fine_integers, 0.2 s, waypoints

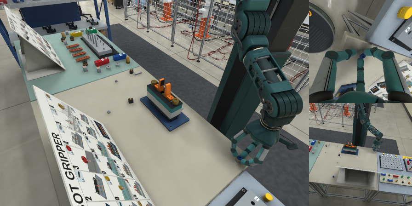R 106 400 22, 34 16 -93, 84 39 38, 22, tips 0 -20 151, 17 10 150, -16 9 151. Base. Camera 469 658 551, -13 -72 -68, -99 15 4
10575,39984,2169,15555,24408,4745,2193,0,-2029,15107,1673,966,15035,-1575,909,15103,0,0,0

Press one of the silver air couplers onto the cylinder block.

10578,39978,2158,15558,24409,4735,315,0,-1591,14988,1148,652,14878,-1109,650,14839,-10,0,-2
